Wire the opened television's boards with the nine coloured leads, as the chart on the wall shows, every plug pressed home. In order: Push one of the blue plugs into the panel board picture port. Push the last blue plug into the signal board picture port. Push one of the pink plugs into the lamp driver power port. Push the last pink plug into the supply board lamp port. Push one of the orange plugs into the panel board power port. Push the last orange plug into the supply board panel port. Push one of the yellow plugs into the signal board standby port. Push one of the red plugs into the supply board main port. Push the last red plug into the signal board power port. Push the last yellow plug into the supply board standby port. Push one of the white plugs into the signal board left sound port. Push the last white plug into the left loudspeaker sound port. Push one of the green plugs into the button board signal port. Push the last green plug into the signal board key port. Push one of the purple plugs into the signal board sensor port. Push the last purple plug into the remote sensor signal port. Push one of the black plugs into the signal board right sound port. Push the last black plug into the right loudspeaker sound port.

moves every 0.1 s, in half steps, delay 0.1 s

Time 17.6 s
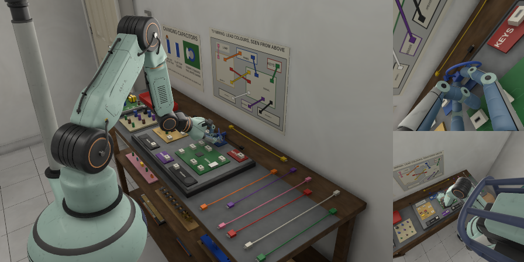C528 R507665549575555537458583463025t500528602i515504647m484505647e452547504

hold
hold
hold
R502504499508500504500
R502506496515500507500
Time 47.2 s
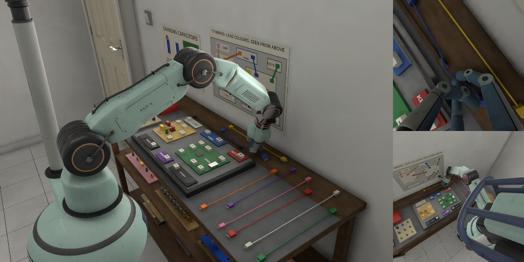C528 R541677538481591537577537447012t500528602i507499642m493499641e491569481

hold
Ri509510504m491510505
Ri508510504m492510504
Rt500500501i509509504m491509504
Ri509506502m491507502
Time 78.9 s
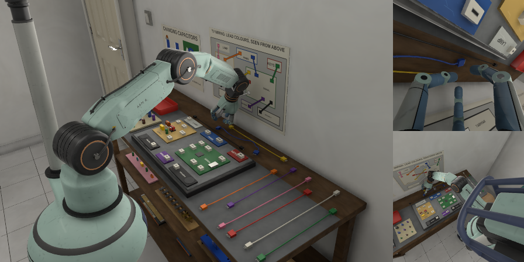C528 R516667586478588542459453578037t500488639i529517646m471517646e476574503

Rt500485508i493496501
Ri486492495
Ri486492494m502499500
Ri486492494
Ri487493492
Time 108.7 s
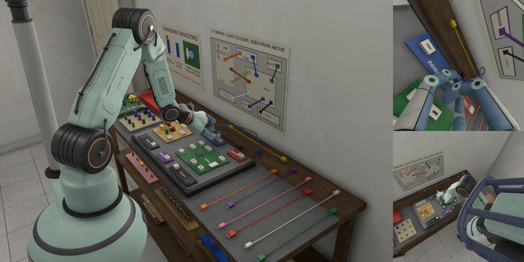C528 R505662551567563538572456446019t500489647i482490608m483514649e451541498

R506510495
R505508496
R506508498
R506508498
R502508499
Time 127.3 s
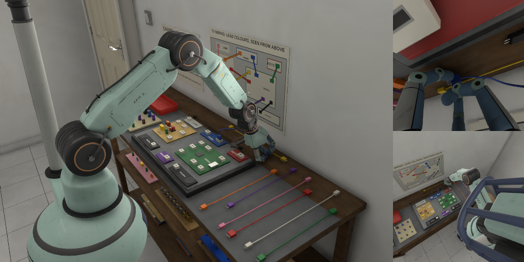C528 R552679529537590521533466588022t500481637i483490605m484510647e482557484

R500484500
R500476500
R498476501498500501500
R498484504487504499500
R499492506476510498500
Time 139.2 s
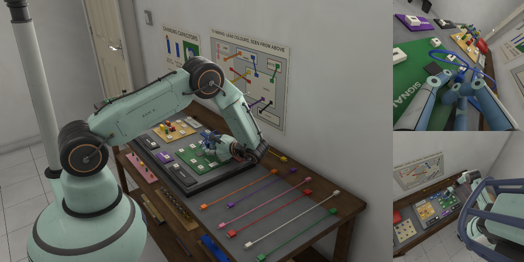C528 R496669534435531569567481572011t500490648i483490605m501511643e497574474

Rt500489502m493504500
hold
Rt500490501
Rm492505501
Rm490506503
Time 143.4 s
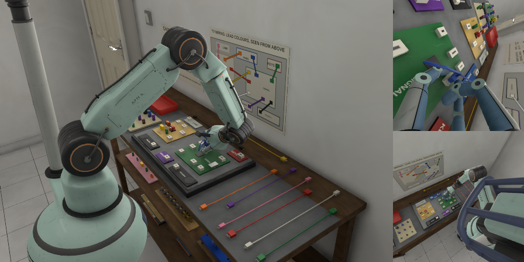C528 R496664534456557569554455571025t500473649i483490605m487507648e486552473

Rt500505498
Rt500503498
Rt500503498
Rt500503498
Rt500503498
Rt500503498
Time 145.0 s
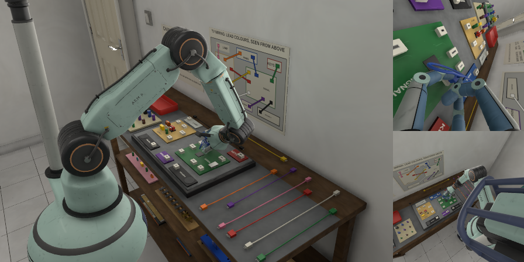C528 R496664534456557569554455571016t500483641i483490605m490506648e486552473

Rt500512494m499499498
Rt500513493m500498498
Rt500511493m501496497
hold
hold
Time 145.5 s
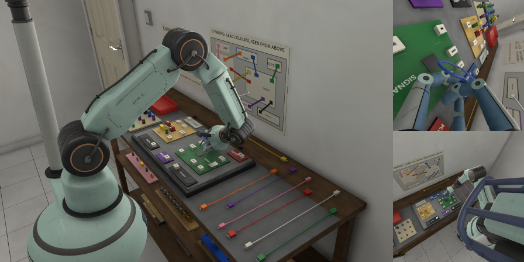C528 R497664535456557569554455571014t500492636i483490605m486509647e486553473

Rt500507505m512492495
Rm514491493
Rm515490492
Rt500503500
Rm516489490
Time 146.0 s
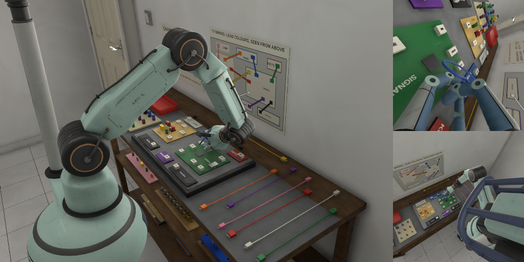C528 R497664535456557569554455571012t500498641i483490605m483512648e486553473

Rt500503498
Rm516489491
hold
hold
R500502497507500493500
R498504497517500485500
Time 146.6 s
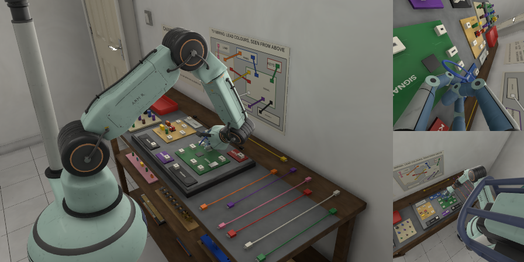C528 R497664535456557570553454571012t500498641i483490605m484512648e486553473

R496504495521500482500
R496504495521500482500
R496504495520500483500
R496504495521500482500
R496504495521502482500
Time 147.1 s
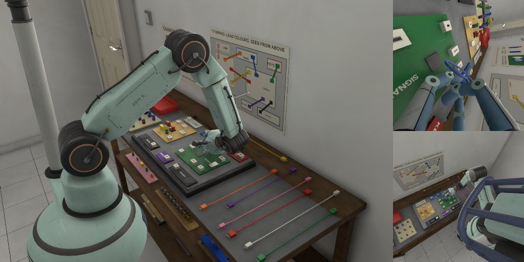C528 R496665534464549580543433561012t500498640i483490605m483512648e487554471

R496504495518502484500
R499504498512500489500
R500502500505500496500
hold
hold
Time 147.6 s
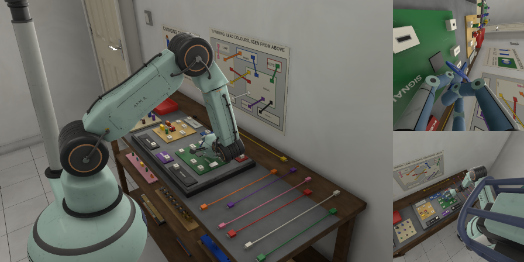C528 R495665533469543585537423552012t500498640i483490605m484512648e489556470

R502502503500492500500
R504502502500484500500
R504504502500488500500
R504508502
R501510502
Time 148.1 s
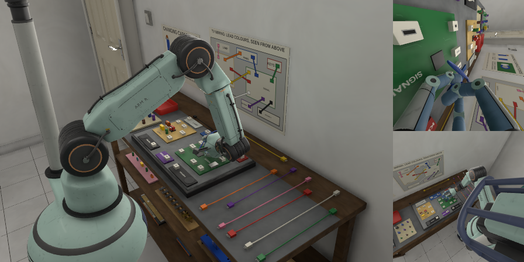C528 R495665533462542582533423555012t500499640i483490605m483512648e490557470

R500512500
hold
hold
hold
hold
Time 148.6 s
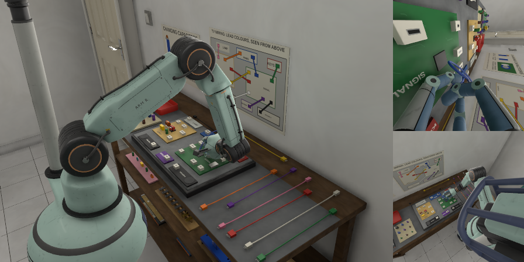C528 R495667533462542582533423555012t500499640i483490605m485514648e491559470

R501496502
R500488503
R500480503
R501474502
hold
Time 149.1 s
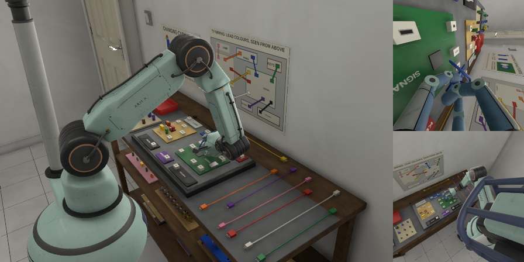C528 R495664533462543582533423555013t500495642i483490605m484510648e490557470

R500496500
R500500500
hold
Rm506493500
Rm512489493
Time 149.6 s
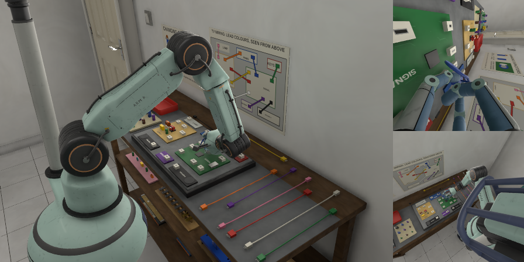C528 R495662533462543582533423555012t500496642i483490605m487512647e489555470

hold
hold
hold
hold
hold
hold
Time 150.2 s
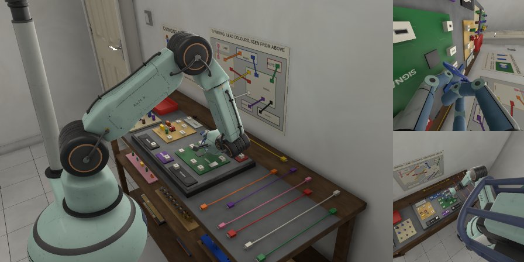C528 R495662533462542582533423555012t500496642i483490605m488512648e489555470

hold
hold
Rt500514492
hold
hold
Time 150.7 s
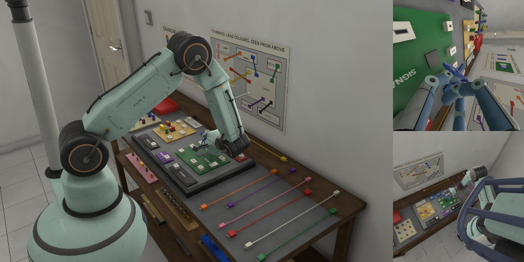C528 R495662533462542582533423555012t500496642i483490605m488512648e489555470

Rt500511493m512485492
Rt500510493
hold
hold
hold
hold
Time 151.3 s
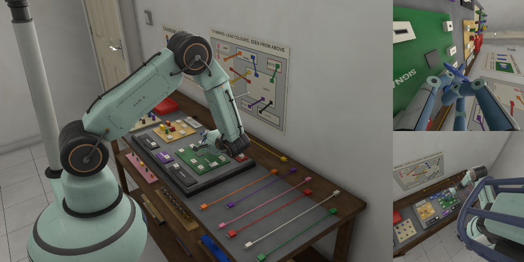C528 R495662533462543582533423555011t500499642i483490605m487515648e489555470

R500502500494506509500
R498504501487512519500
R498504501484514522500
R497504500484514522500
R499504498485514523500
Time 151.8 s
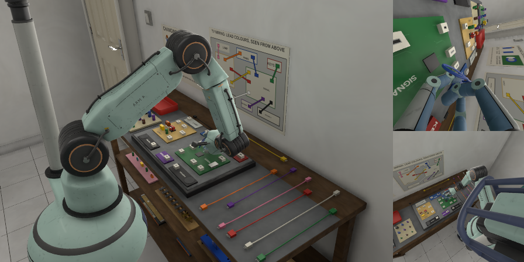C528 R495663533463545581547434558011t500499642i483490605m487515648e488554470

R500504500485512521500
R500502500491506511500
R500500500498502504500
hold
hold
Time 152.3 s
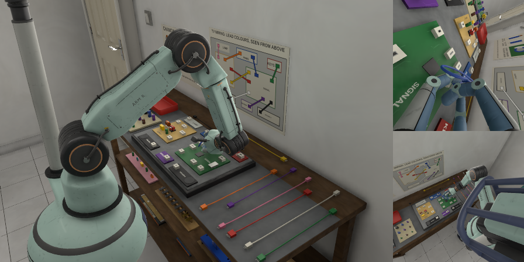C528 R495664533463547580559445560011t500499642i483490605m487515648e488553470

R500504500
R498508501
R498508501
R500508500
R500510500
R501512502
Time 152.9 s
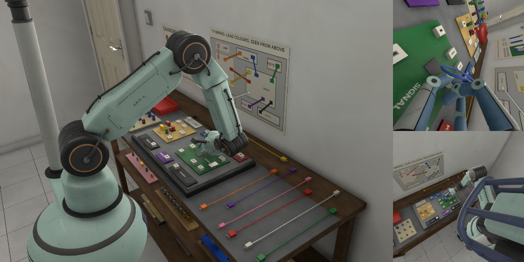C528 R495665533463547580559445559011t500499642i483490605m487515648e488555471

R501514502
R501514502
hold
Rm509481493
hold
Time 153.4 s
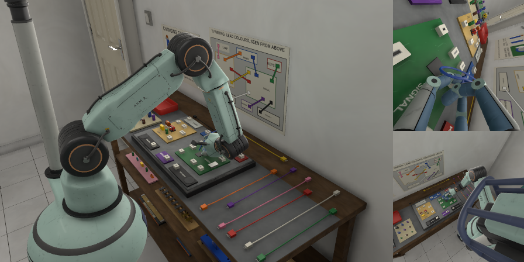C528 R495667533463547580559445559011t500500641i483490605m490517647e489556471

hold
R502510503
R502514503
R502514503
R501514504
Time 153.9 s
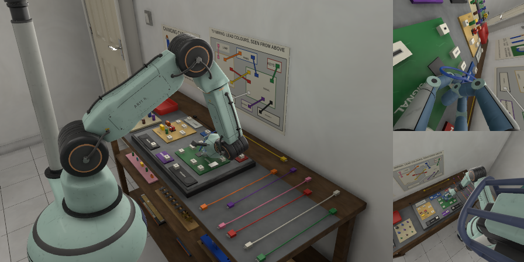C528 R495668533463547580559445559011t500500641i483490605m489517647e490557471

hold
hold
hold
R504512505
R504514505
hold
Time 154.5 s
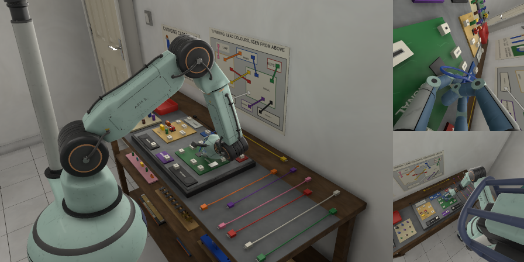C528 R495668533463547580559445559011t500500640i483490605m490518647e490558471

hold
R504500505
R504492502
hold
R501496502
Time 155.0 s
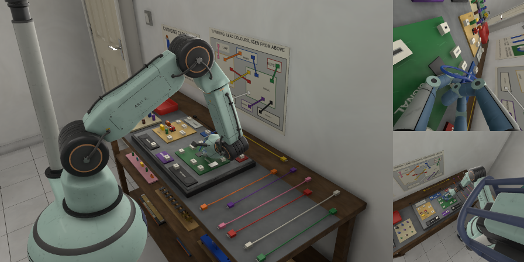C528 R495668533463547580559445559011t500498642i483490605m489515648e490557471

hold
hold
Rt500491504m496501500
Rt500490502m492501499
Rt500490502m490498499
Rt500490501m490498499
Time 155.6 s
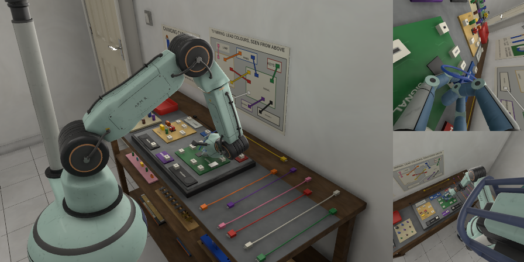C528 R495668533463547580559445559016t500493644i483490605m486515648e489557471

Rt500491501m491502500
Rt500495500m491504500
Rt500492500m491506500
Rt500490500m497503500
Rt500490500m501501500
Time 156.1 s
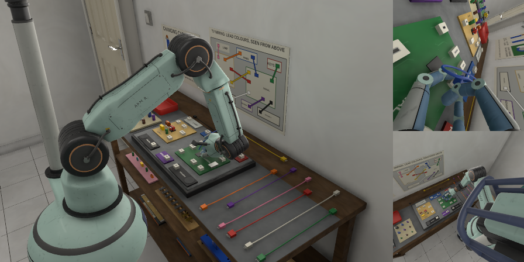C528 R495668533463547580559445559030t500485643i483490605m472517647e489557471

Rt500491500
Rt500496499m503499500
Rt500501498
R499504496t500506496
R508494480t500511494
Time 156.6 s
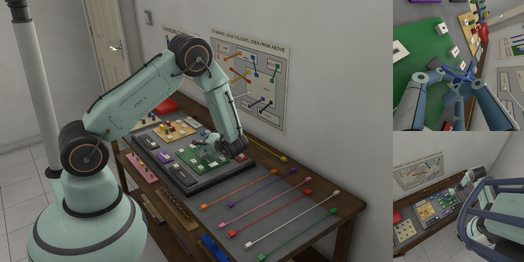C528 R495667533463548580559446560030t500483639i483490605m473518647e489556471

R519482462t500514494
R528466443t500506500m499500500
R534452428t500498504m499499500
R539436425t500494505
R542426428t500495503
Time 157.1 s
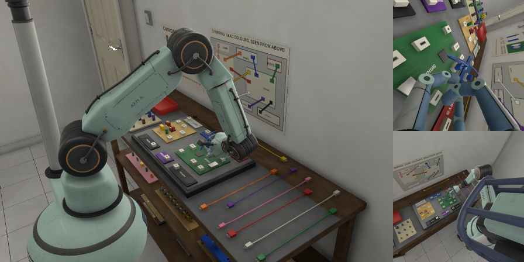C528 R502659519464547580559445559024t500492637i483490605m473517647e489551462

R538430440t500497502
R535440453
R521468475
R507492493
hold
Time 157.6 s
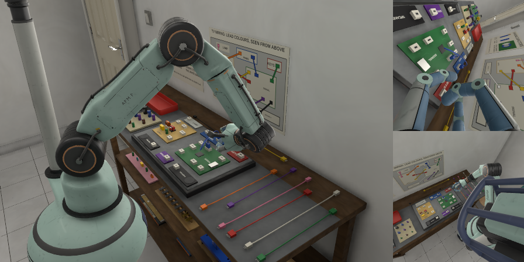C528 R510644507464548580559445559026t500488640i483490605m473517647e485542451

hold
R512486499495496494500t500478507i515508525m505497500
R525474497488490484500t500451507i538522542
R531480495475482479500i537521538m505497500
R534490495462474475500t500469501m503497500
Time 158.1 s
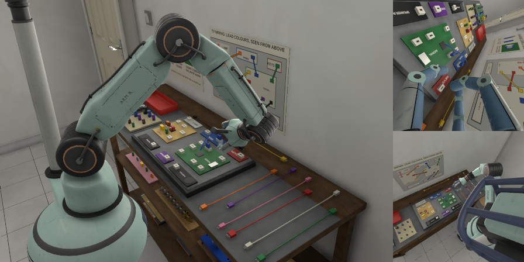C528 R514641506463556575551445566032t500457648i501501635m477514647e483540451

R532498497456470470500t500488499
R532502497452470468500t500495499
R529504496452474468500t500499499
R529504496451474466500t500505500
R529506496451476464500t500511500
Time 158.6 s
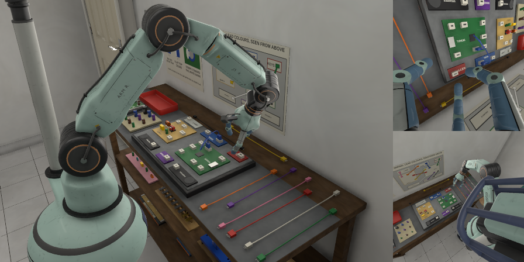C528 R523642503469589533517471594058t500437647i521512647m479512647e476535459

R529508496453476462500t500515500
R526510496456474460500t500514500
R526512496457472457500t500512500
R525514494461472457500t500512500
R525514494463470455500t500512500
